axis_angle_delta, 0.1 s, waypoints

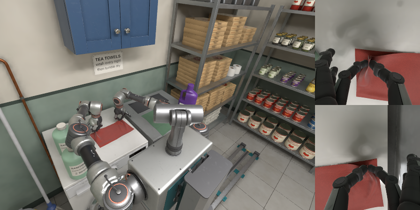R 734 -170 35, 14 -9 -99, -7 -99 8, 0, tips 0 -9 145, 23 89 140, 0 8 148, -23 89 140. L 727 57 43, 15 10 -98, -5 -99 -11, 0, tips 0 12 145, 23 -78 145, 0 -5 148, -23 -77 145. Base. Camera -199 397 932, 56 -61 -56, -69 -71 8

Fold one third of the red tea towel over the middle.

right position: 0.0 -0.1 0.4; rotation: -0.54 0.84 0.02 0.1; thumb: 0.0 1.5 -0.7; index: 0.0 -0.4 0.3; middle: 0.0 -2.5 -1.3; ring: 0.0 -0.2 0.1
left position: 0.0 0.0 -0.1; thumb: 0.0 -1.4 -0.6; index: 0.0 0.0 0.0; middle: 0.0 2.3 -1.3; ring: 0.0 0.0 0.0
base: -0.1 0.0 0.0
